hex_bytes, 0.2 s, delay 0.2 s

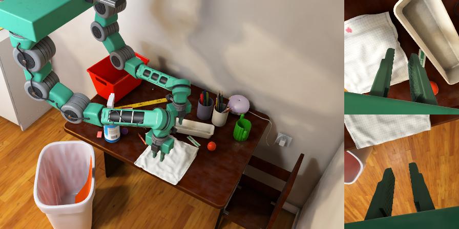R 34 1269 1000, 0 100 0, 87 0 -49, 25. L 123 1337 1274, 0 100 0, 91 0 41, 24. Base. Camera 2184, 5 70 71, 100 -7 0

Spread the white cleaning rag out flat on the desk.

800800800800800800C1787F7B58B77FF80357BC94800800800
